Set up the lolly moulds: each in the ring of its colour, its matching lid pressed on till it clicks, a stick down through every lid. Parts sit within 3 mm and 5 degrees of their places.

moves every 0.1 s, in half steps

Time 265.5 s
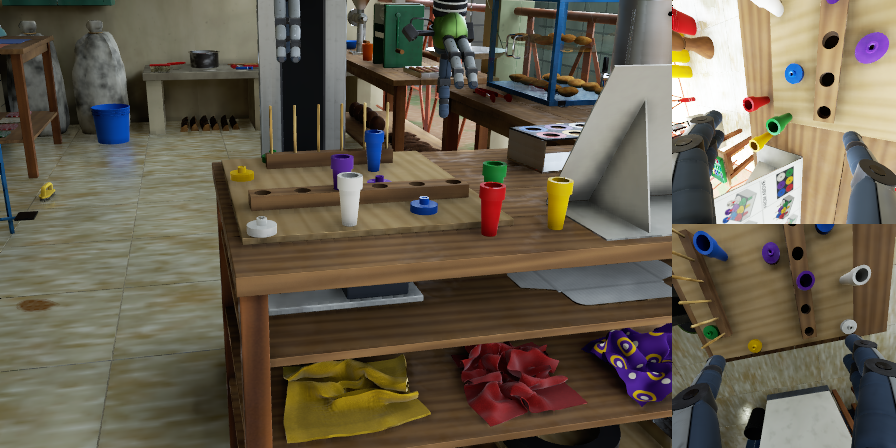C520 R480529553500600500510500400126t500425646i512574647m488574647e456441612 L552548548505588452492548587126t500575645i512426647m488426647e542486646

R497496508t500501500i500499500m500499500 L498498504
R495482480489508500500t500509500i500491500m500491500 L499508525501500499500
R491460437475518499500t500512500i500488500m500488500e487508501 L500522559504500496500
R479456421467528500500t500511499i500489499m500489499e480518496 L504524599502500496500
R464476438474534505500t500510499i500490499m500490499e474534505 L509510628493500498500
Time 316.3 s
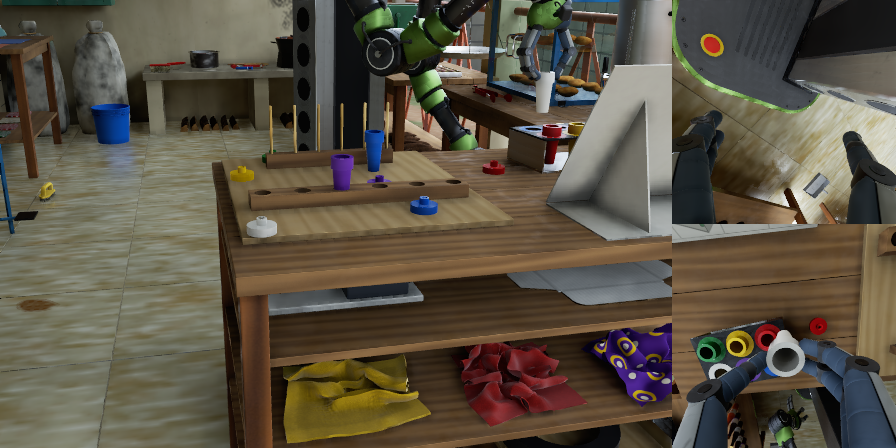C520 R611545610501600490402498479031t500476644i512525646m488524646e532539648 L569666745466591523425459551126t500575645i512426647m488426646e560552750

R610506608
R611510607
R610520605
R606528601
R590542586
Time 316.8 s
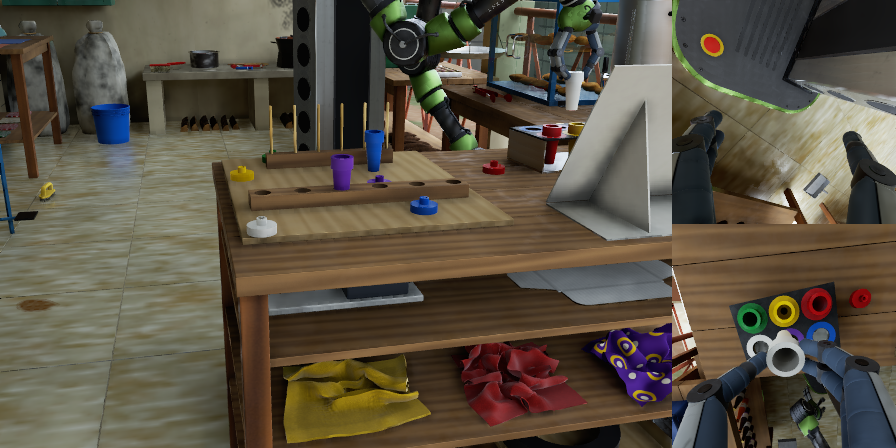C520 R633548630501600490402499479031t500476644i512525646m488524646e543534656 L569666745466591523425459552126t500575645i512426647m488426646e560552750

R571548568
R542540543
hold
hold
hold
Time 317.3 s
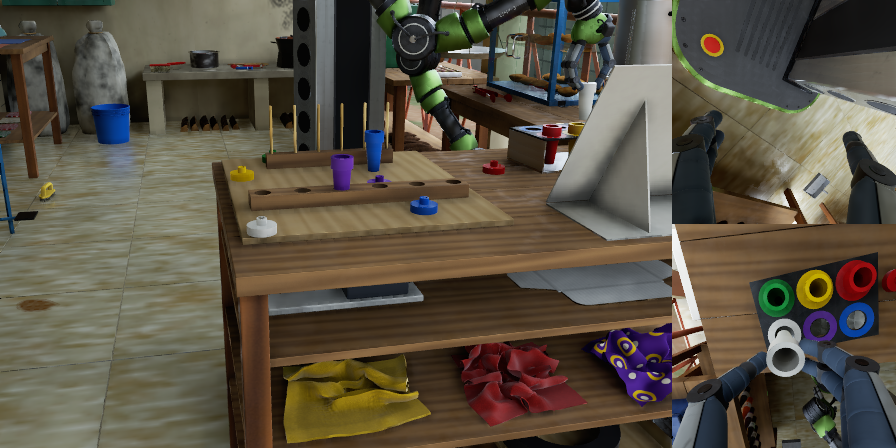C520 R643555639501600490402499479031t500476644i512525646m488524646e547532660 L569666745466591523425459552126t500575645i512426647m488426646e560552750

hold
R499498501499500499500
hold
hold
R497498500
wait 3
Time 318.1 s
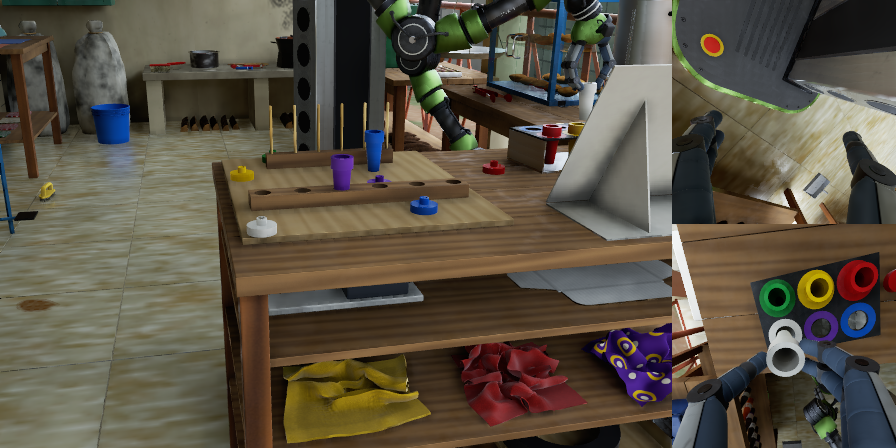C520 R643555639502599490402500479031t500476644i512525646m488524646e547532660 L569666745466591523425459552126t500575645i512426647m488426646e560552750

hold
R494498500
R493500498
hold
hold
R497498500
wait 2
R499506499506500503500
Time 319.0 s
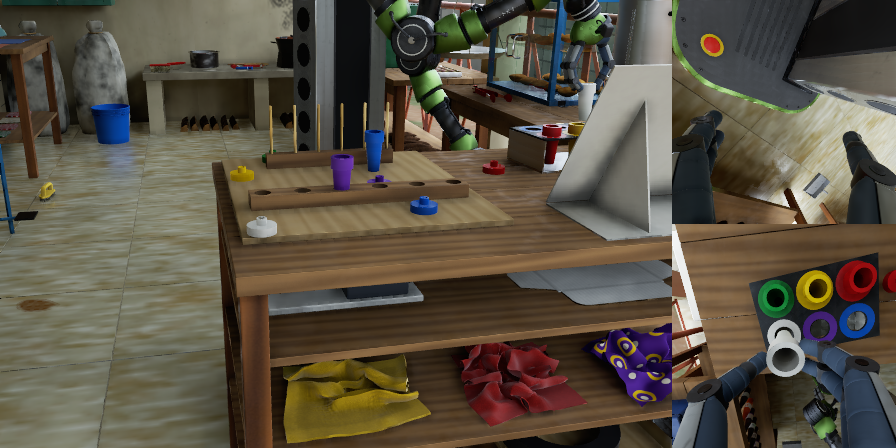C520 R642555639502599490402500479031t500476644i512525646m488524646e546533660 L569666745466591523425459552126t500575645i512426647m488426646e560552750

R500514497510500507500
R502526496
R500536497
R499548499
R497558500
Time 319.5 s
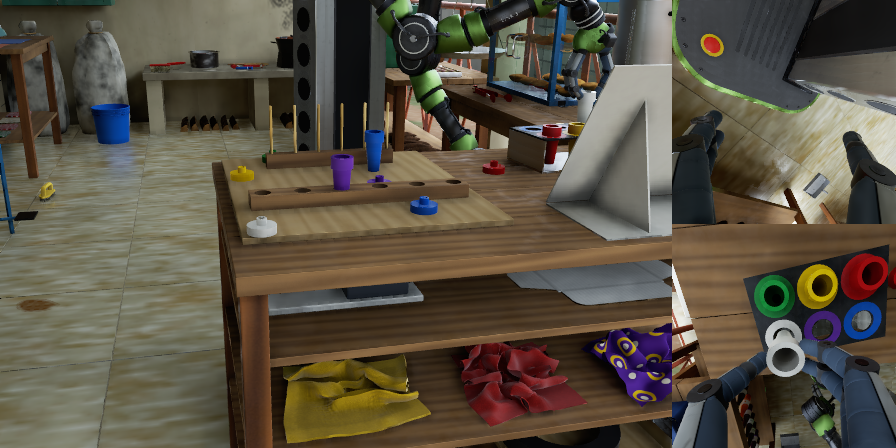C520 R643561638498600494402497479031t500476644i512525646m488524646e547532659 L569666745466591523425459551126t500575645i512426647m488426646e560552750

R496564501
R496562501
R499550501
R499538501
R499524501
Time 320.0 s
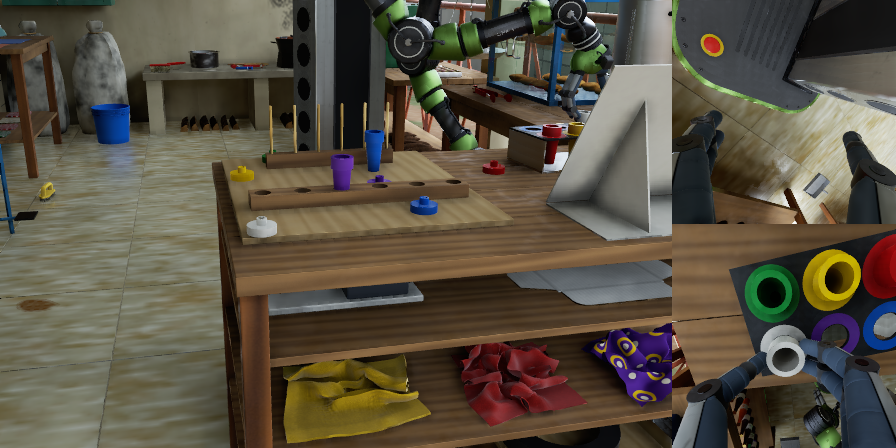C520 R643572638498600494402497479031t500476644i512525646m488524646e545534659 L569666745466591523425459552126t500575645i512426647m488426646e560552750

R497514500
R497506500
hold
hold
hold
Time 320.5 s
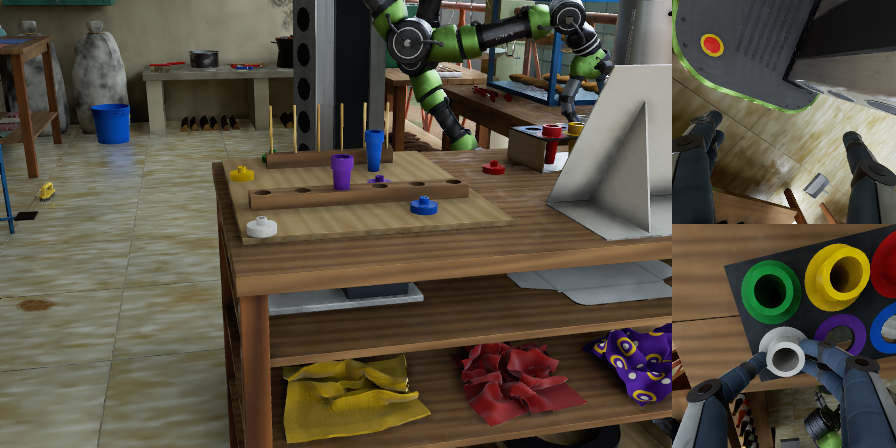C520 R643574638499600494402497479031t500476644i512525646m488524646e544534659 L569666745466591523425459552126t500575645i512426647m488426646e560552750

hold
Rt500504499i500496499m500497499
R497500500t500501500i500499500m500500501
R497498500t500498500i500502500m500502500
R497492500t500497500i500503500m500503500
R494474500t500496500i500504500m500504500
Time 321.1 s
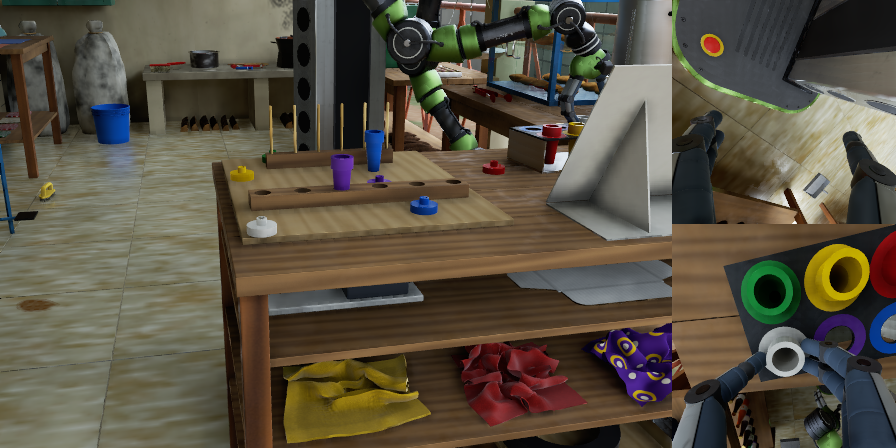C520 R643574638499600494402497479036t500473645i512527646m488526646e544534659 L569666745466591523425459552126t500575645i512426647m488426646e560552750

R490454495t500495500i500505500m500505500
R466446477
R437448455500502500500t500496500i500503500m500504500
R408458432501504501500t500493501i500506500m500506500
R390464419i500505500
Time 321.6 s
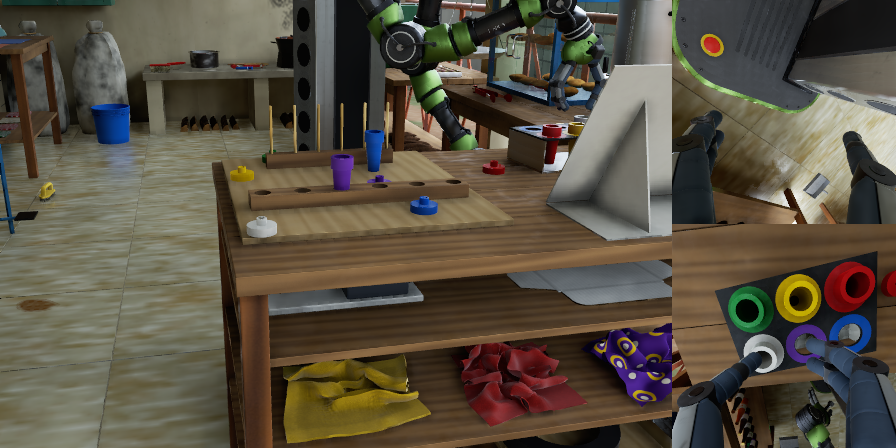C520 R633565631499600494402498480051t500465645i512533646m488533646e541536657 L569666745466591523425459552126t500575645i512426647m488426646e560552750

R381470414500504503500m500504500
R378474414499506501500
R378478414499508501500
R375482414499508501500
R375484414500508503500
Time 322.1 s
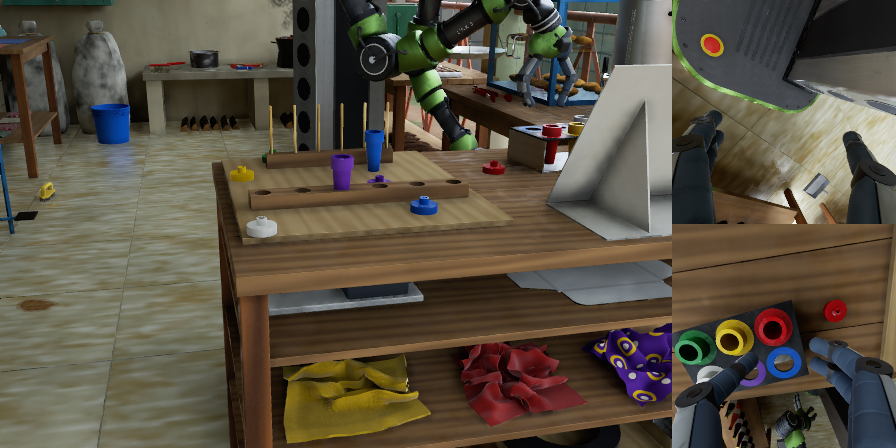C520 R610560614498600494401497484056t500463646i512536646m488536646e528543653 L569666745466591523425459551126t500575645i512426647m488426646e560552750

R375486414500508503500
R375488414499510501500
R373490415499510501500
R373492415499510501500
R373494418499512501500
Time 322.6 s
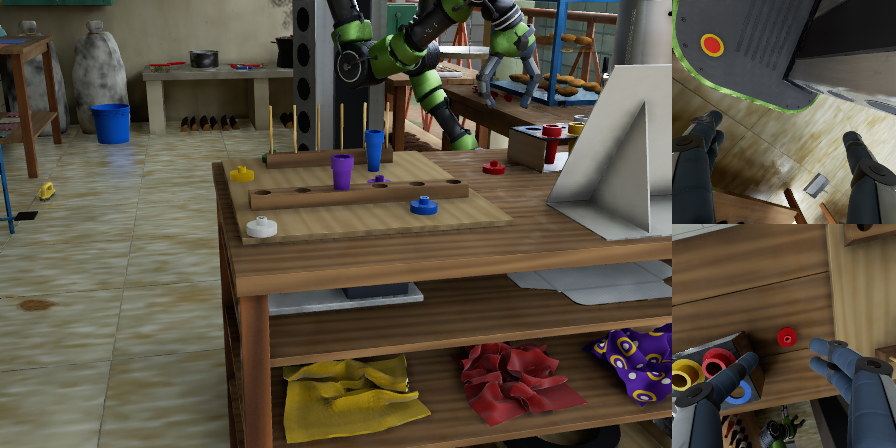C520 R586558597498600493401497490056t500463646i512536646m488536646e516546650 L569666745466591523425459551126t500575645i512426647m488426646e560552750

R373496418499512501500
R375498417499514501500
R373500418499514501500
R373502415497514500500
R373502415497514500500
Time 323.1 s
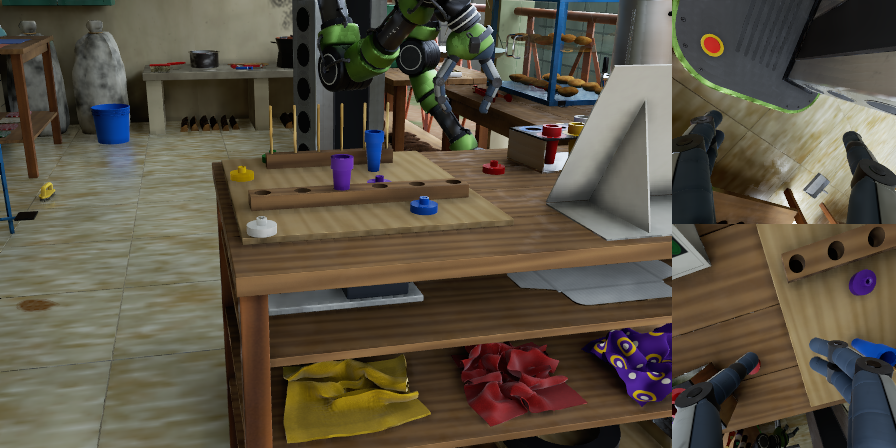C520 R564558583497600493400497499056t500463646i512536646m488536646e507548647 L569666745466591523425459551126t500575645i512426647m488426646e560552750

R373504415497516500500
R375506417497516500500
R375508417497516500500
R376510415497516500500
R376512415496516498500
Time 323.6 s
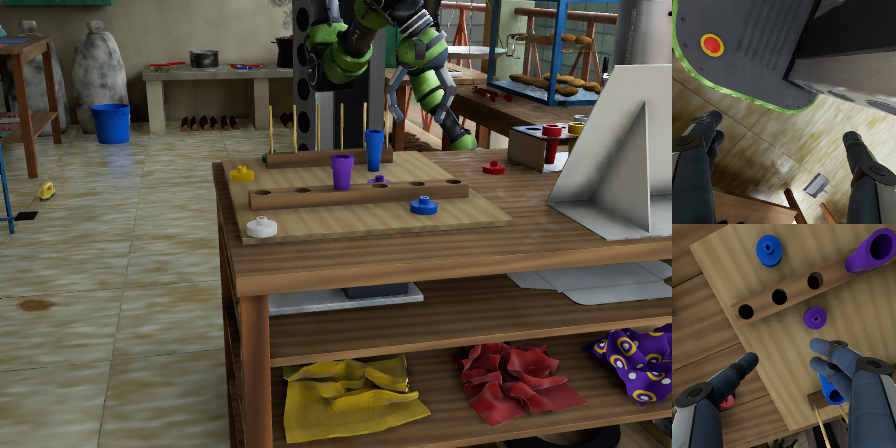C520 R537560564497600492401498510056t500463646i512536646m488536646e499548642 L569666745466591523425459551126t500575645i512426647m488426646e560552750

R378514414496516498500
R378516414496516498500
R379520415497514500500
R382522416497512500500
R394522423497510500500
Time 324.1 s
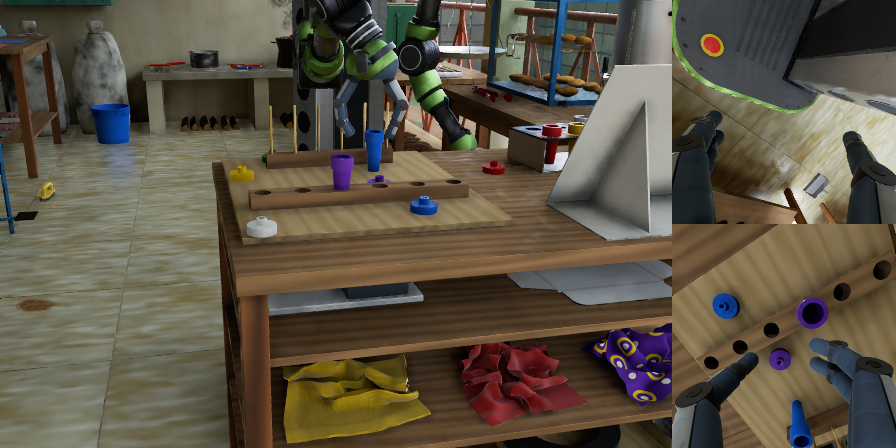C520 R514564547498600491402500520056t500463646i512536646m488536646e492545635 L568666745466591523425459551126t500575645i512426647m488426646e560552750

R411522435497510500500
R441516459
hold
hold
R497498500
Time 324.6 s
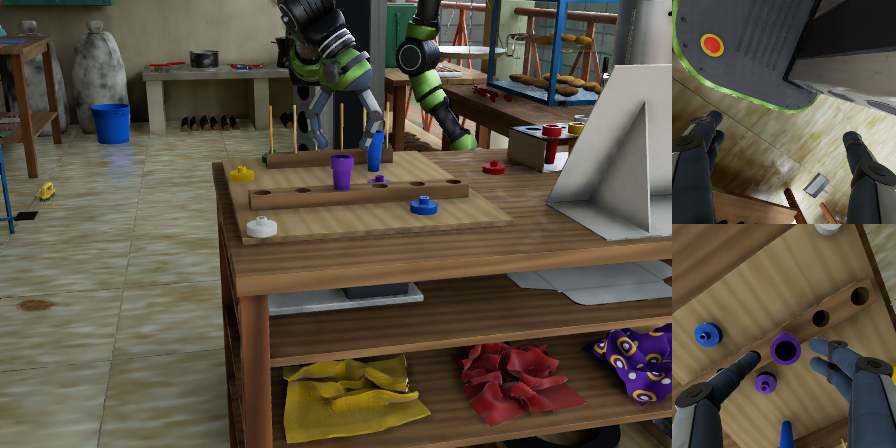C520 R504567540498599490403500523056t500463646i512536646m488536646e488543630 L568666745466591523425459551126t500575645i512426647m488426646e560552750

hold
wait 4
R504498504
hold
hold
hold
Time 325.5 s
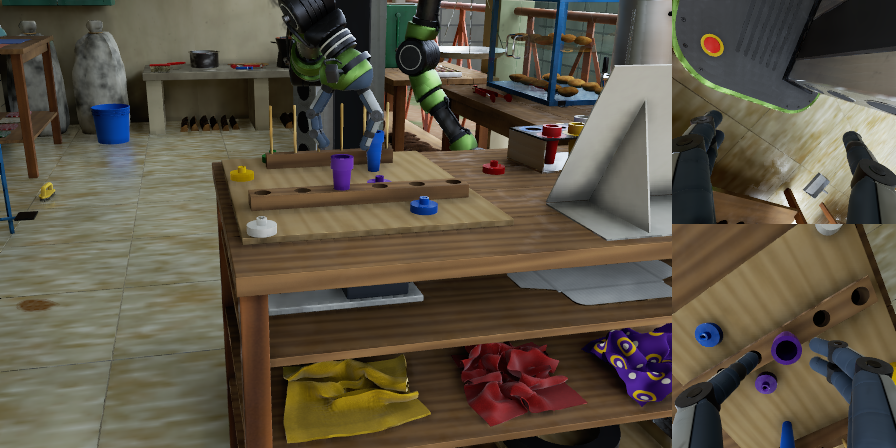C520 R504567540497599490403500523056t500463646i512536646m488536646e488543630 L568666745466591523425459551126t500575645i512426647m488426646e560552750

hold
R500514506
R500528506
R500538506
R500536506t500504500i500496500m500496500
R500526503t500503499i500498500m500498500
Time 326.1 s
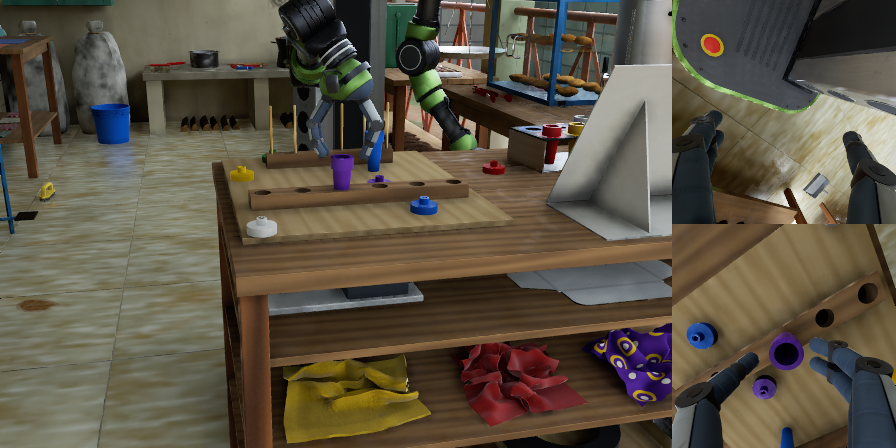C520 R504572541497599490403500523055t500464646i512535646m488535646e488544632 L568666745466591523425459551126t500575645i512426647m488426646e560552750

R500516503t500507499i500495500m500495500
Rt500502500i500499500m500499500
Rt500505500i500496500m500496500
Rt500499500i500499500m500499500
Rt500503500i500496500m500496500
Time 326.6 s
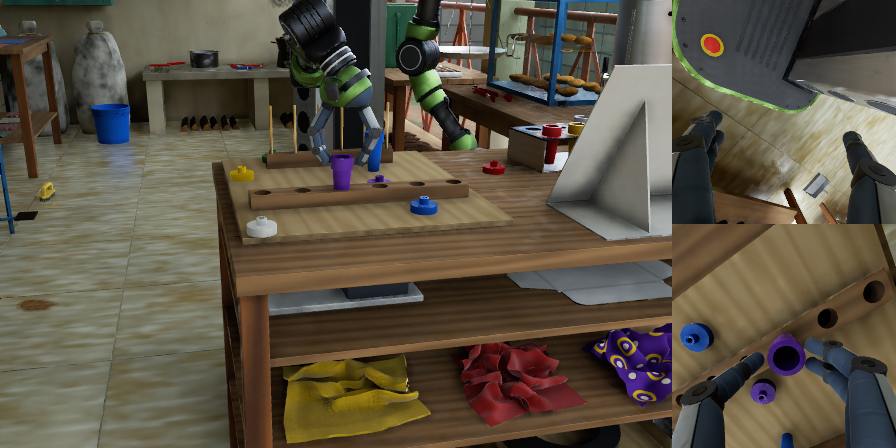C520 R504574541497599490403500523045t500469645i512531647m488531646e488545633 L568666745466591523425459551126t500575645i512426647m488426646e560552750

Rt500511500i500489500m500489500
Ri500488500m500488500
Rt500501500i500498500m500499500
Rt500503499i500497499m500498499
Rt500508497i500494498m500495498
Rt500509497i500493498m500494498
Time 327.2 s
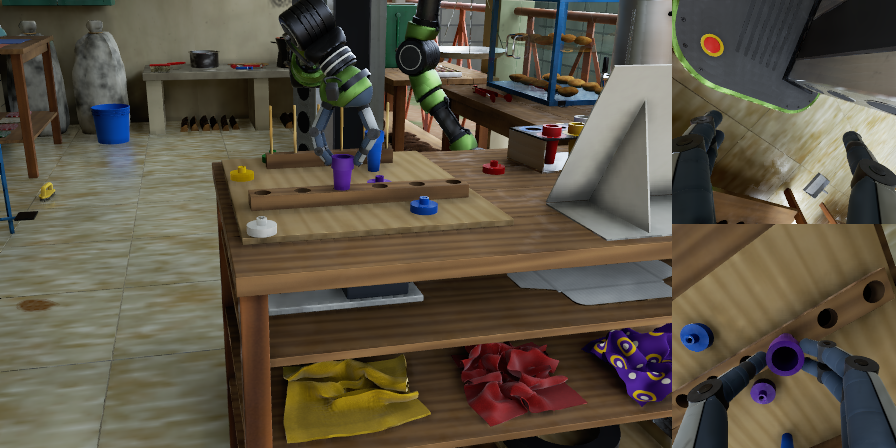C520 R504574541497599490403500523033t500475646i512525647m488525647e488545633 L568666745466591523425459551126t500575645i512426647m488426646e560552750

Rt500510497i500492498m500492498
hold
Ri500491498
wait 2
R501476501
R504454504
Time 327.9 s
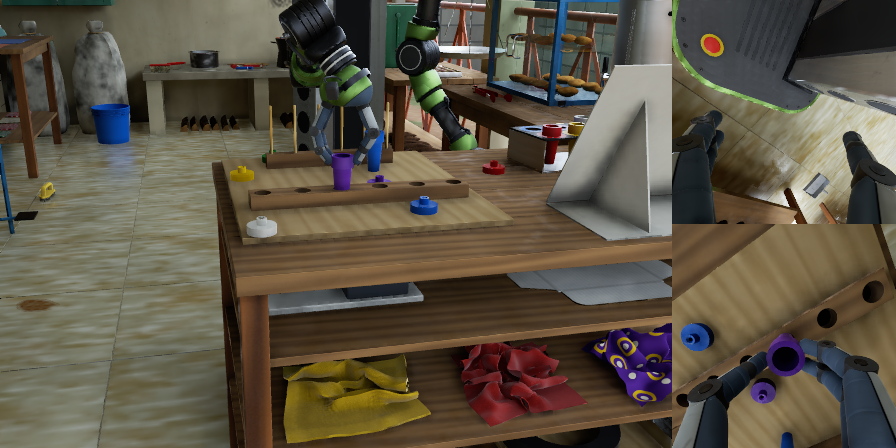C520 R504573541497599490403500523031t500476645i512525647m488524646e488545633 L568666745466591523425459551126t500575645i512426647m488426646e560552750

R518432516
R538424533500498500500
R567432555500494500500
R590444575499488499500
R605458588499484499500
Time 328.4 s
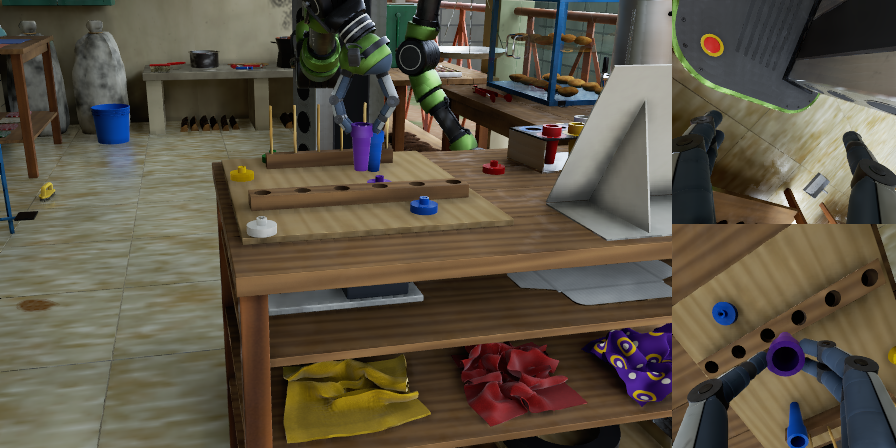C520 R515560549498599489402500520031t500476645i512525647m488524646e491545633 L568666745466591523425459551126t500575645i512426647m488426646e560552750

R612466595500480497500
R613472597500478497500
R615474598500476497500
R615476598499474499500
R615476598499472499500
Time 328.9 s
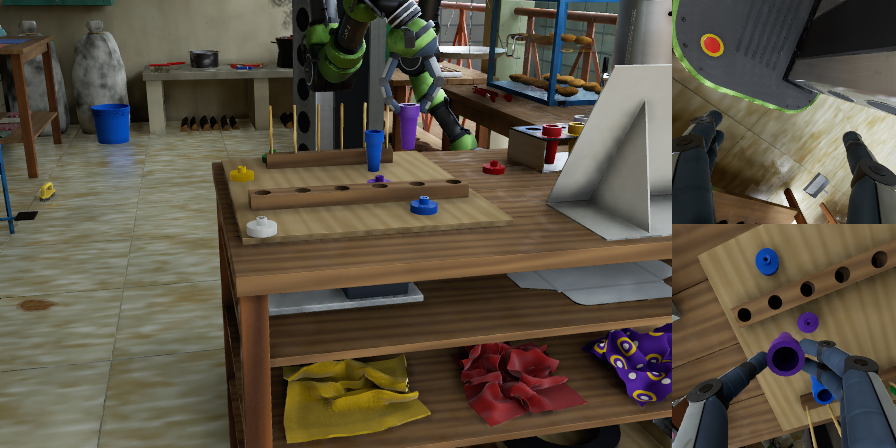C520 R537555567501599488400501504031t500476645i512525647m488524646e497548642 L568666745466591523425459551126t500575645i512426647m488426646e560552750

R615476598500470497500
R613476597500468497500
R613478597500466497500
R615478596501466499500
R616482597501464499500
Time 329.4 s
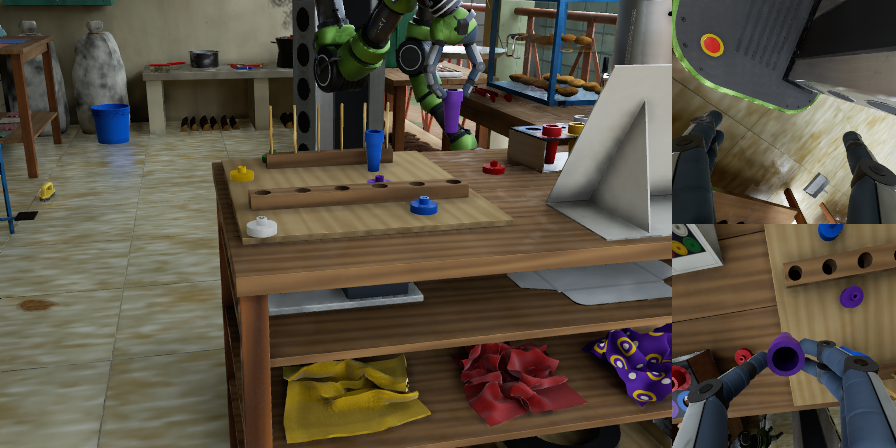C520 R560551586504599488402502483031t500476645i512525647m488524646e504549647 L569666745466591523425459551126t500575645i512426647m488426646e560552750

R616482597501464499500
R616486597500462500500
R618488596500462500500
R619490594500460500500
R619494592501460499500
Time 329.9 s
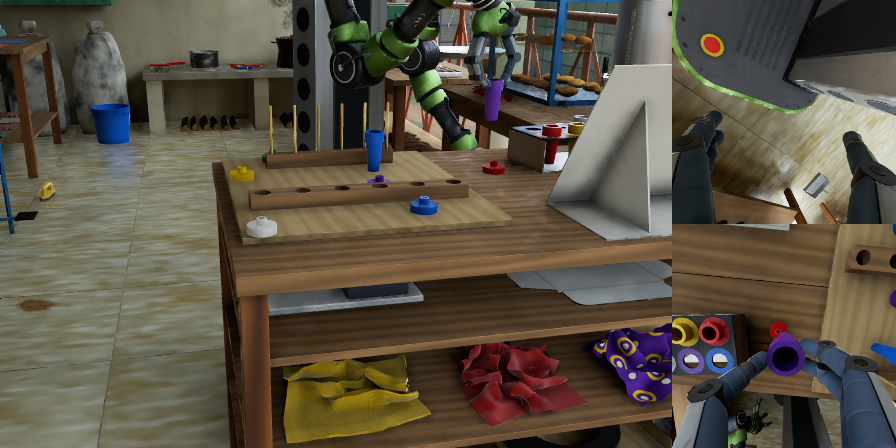C520 R584548604506599489409501458031t500476645i512525647m488524646e514547649 L569666745466591523425459551126t500575645i512426647m488426646e560552750

R619498592503460500500
R621502590503462500500
R622508589501464501500
R622512586500464500500
R624516585500466500500
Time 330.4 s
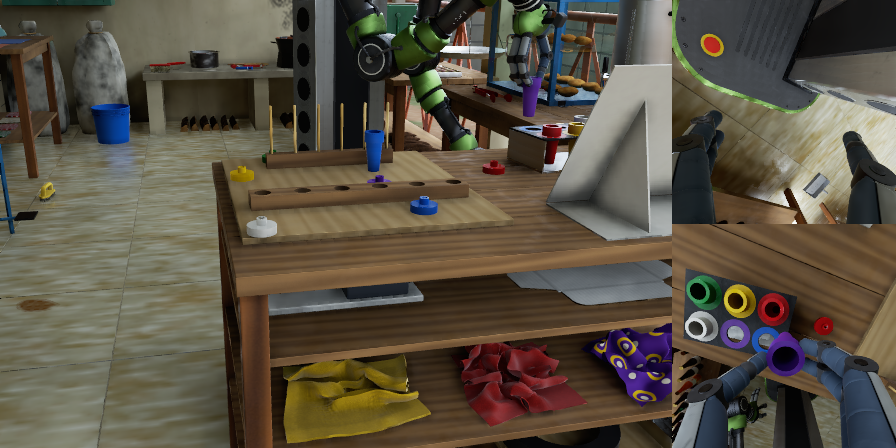C520 R608550621507599492423500437031t500476645i512525647m488524646e527543650 L569666745466591523425459551126t500575645i512426647m488426646e560552750

R620520580500468500500
R607524573500474500500
R589526559500480500500
R559518541
hold
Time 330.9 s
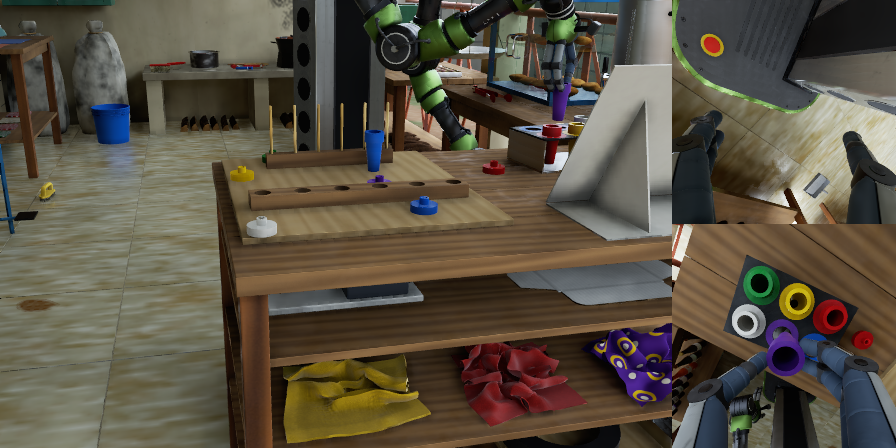C520 R626554633507599493433499426031t500476645i512525647m488524646e538537653 L569666745466591523425459552126t500575645i512426647m488426646e560552750

R510502507500496497500
hold
hold
hold
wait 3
R494498500
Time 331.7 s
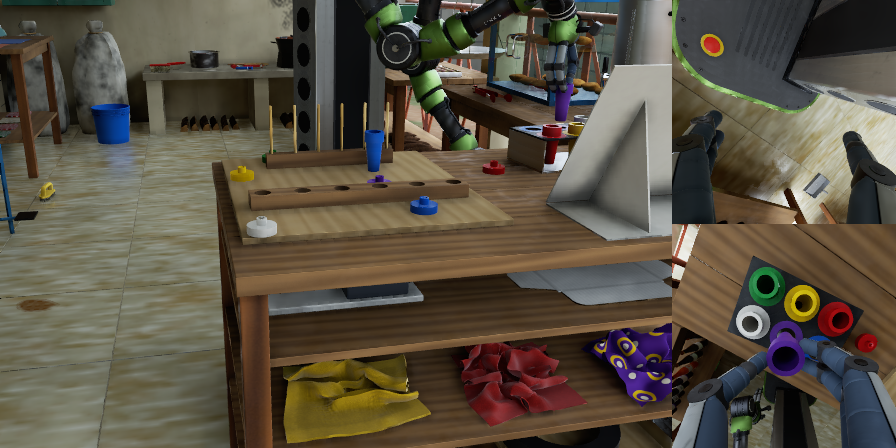C520 R627555633508599493434500425031t500476645i512525647m488524646e539536653 L569666745466591523425459551126t500575645i512426647m488426646e560552750

hold
hold
hold
hold
R496510501
R494520503
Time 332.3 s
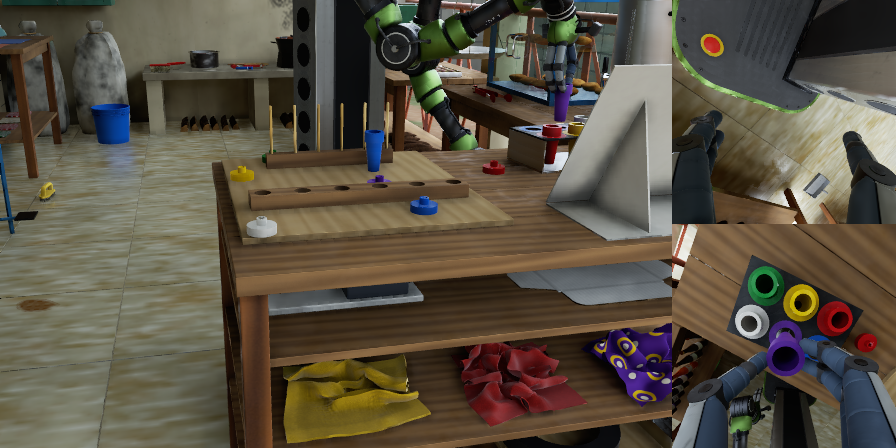C520 R627555633508599493434500425031t500476645i512525647m488524646e539537653 L569666745466591523425459552126t500575645i512426647m488426646e560552750

R494532503
R496538501
R496550501
R497558500
R497564500
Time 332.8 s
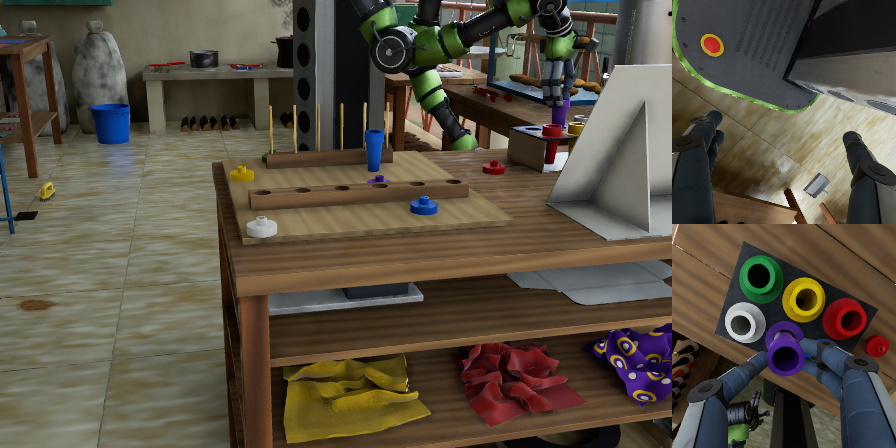C520 R627564633508599493434500425031t500476645i512525647m488524646e536539654 L569666745466591523425459552126t500575645i512426647m488426646e560552750

R497562500
R497552500
R499538501
R499524501
hold
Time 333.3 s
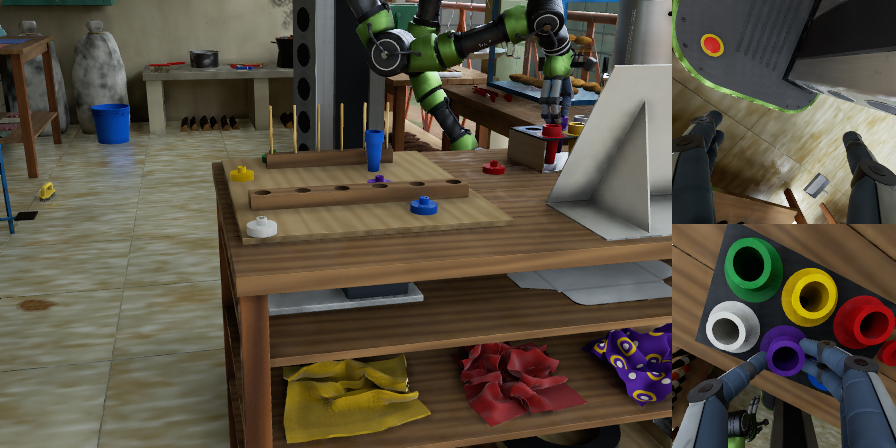C520 R627573633508599493434500425031t500476645i512525647m488524646e533540655 L569666745466591523425459551126t500575645i512426647m488426646e560552750

R497506500
R497502500
hold
hold
Rt500506499i500493498m500495499
R497500500t500502500i500498500m500498500
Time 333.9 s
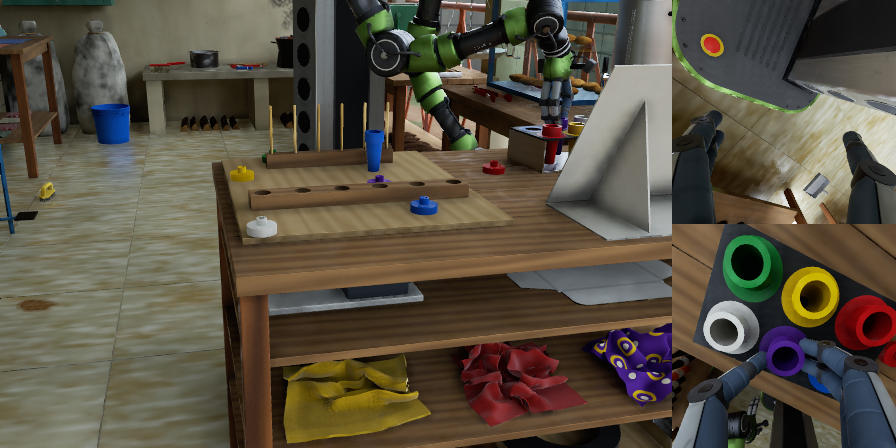C520 R627574633508599493434500425032t500475645i512524647m488524646e533541655 L569666745466591523425459551126t500575645i512426647m488426646e560552750

R497498500t500499500i500501500m500501500
R497492500t500498500i500502500m500502500
R496474501t500497500i500504500m500504500
R489454497499502501500t500496500i500505500m500505500
R461442484499506501500t500495500i500505500m500505500
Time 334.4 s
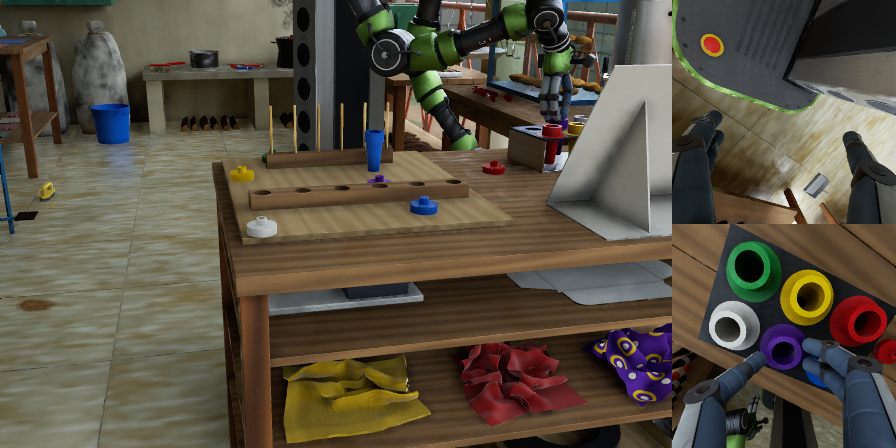C520 R626570633508599493434500425041t500471645i512529647m488528647e533540655 L569666745466591523425459552126t500575645i512426647m488426646e560552750

R428444469499512501500i500503500
R393452454499520501500t500493500i500506500m500507500
R374460445497528503500
R362468442498534504500
R361474440497538506500
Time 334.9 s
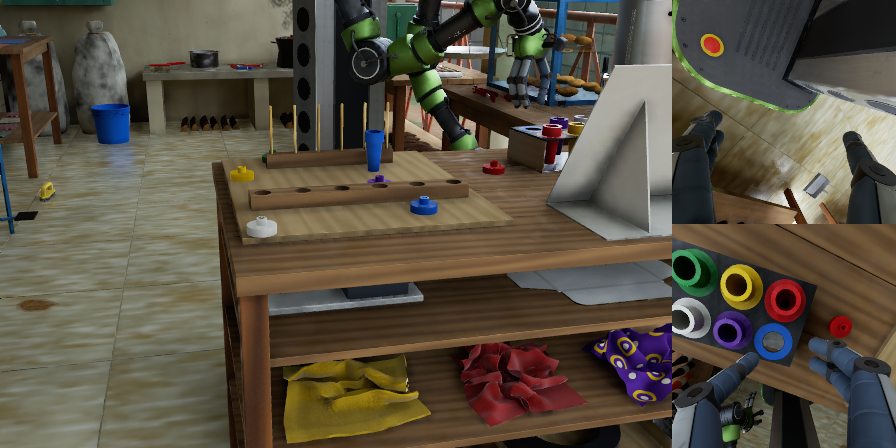C520 R605561624506599490423498436055t500464645i512535647m488535647e523545655 L569666745466591523425459551126t500575645i512426647m488426646e560552750

R358480440498540504500
R358484440498544504500
R355488440498546504500
R357490441498548504500
R355494443500550503500
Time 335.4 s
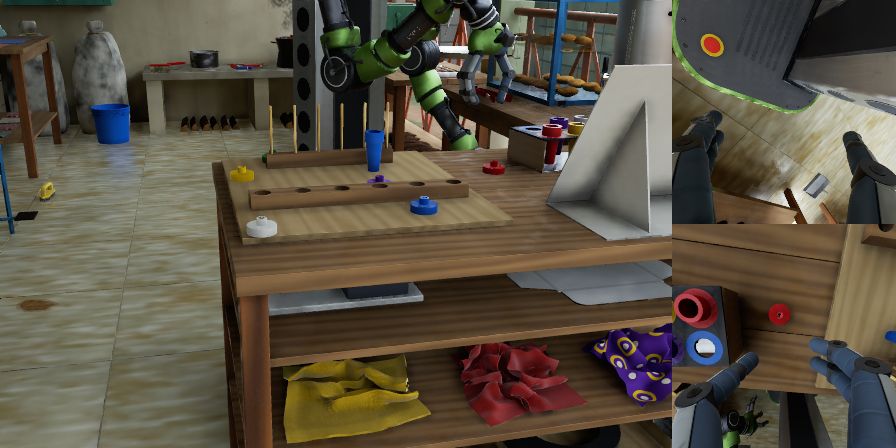C520 R578559612501599489408496462055t500463645i512536647m488536647e508550657 L569666745466591523425459551126t500575645i512426647m488426646e560552750

R355498446501550501500
R354502447500552500500
R352506448500552500500
R352512451499550499500
R350518455500548497500
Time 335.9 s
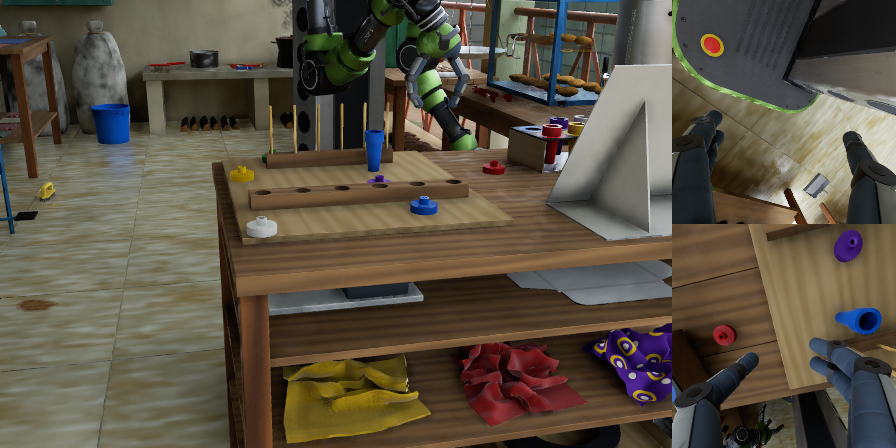C520 R549560601498599490400498495055t500463645i512536647m488536647e495553664 L569666745466591523425459551126t500575645i512426647m488426646e560552750

R352524460500546497500
R354528463499542499500
R370530467499536499500
R391530475499528499500
R428524484499518499500
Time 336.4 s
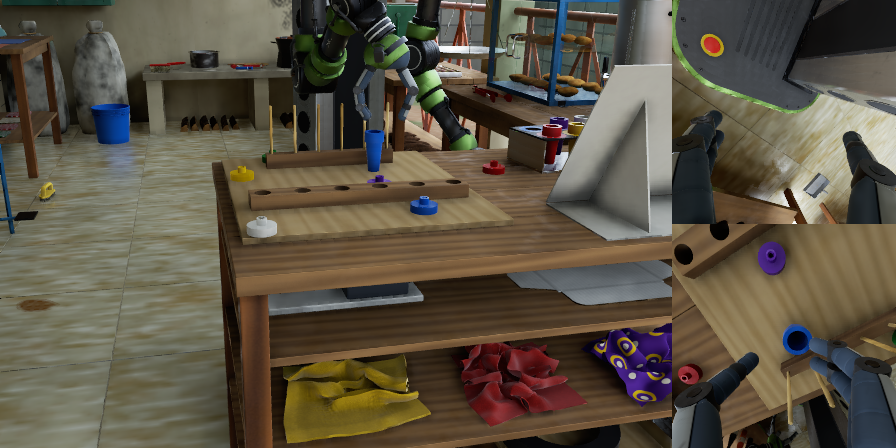C520 R526564595498600490402500518055t500463645i512536647m488536647e488554674 L568666745466591523425459551126t500575645i512426647m488426646e560552750

R461514493
R485506498499504501500
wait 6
R501500501
hold
hold
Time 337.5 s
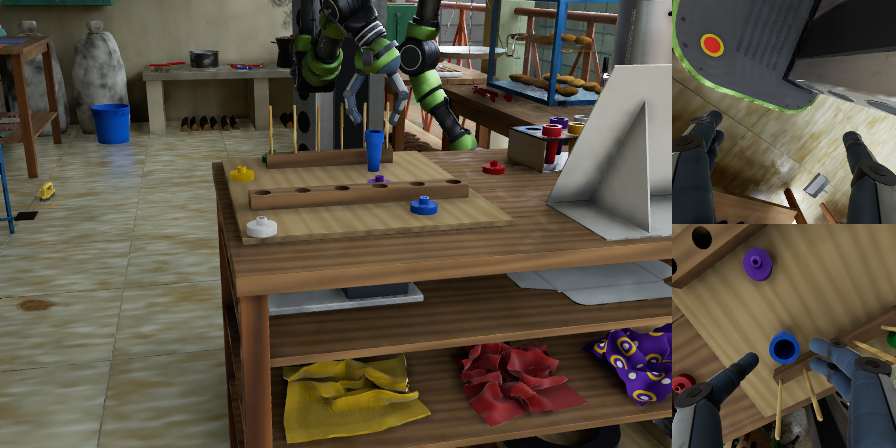C520 R521566594498599490403500522055t500463645i512536647m488536647e488554676 L569666745466591523425459551126t500575645i512426647m488426646e560552750

hold
R500516500
R503530500
R501540501
R501536501t500504500i500496500m500496500
